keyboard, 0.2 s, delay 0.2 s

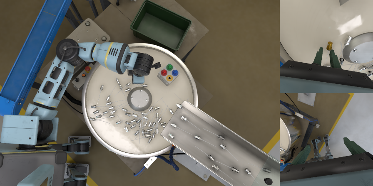R -127 759 -460, 0 100 0, -5 0 -100, 110. L -24 1024 230, -20 98 0, 3 0 -100, 23. Base. Camera 1042, 0 99 14, 100 0 0

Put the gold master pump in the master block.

L> d11
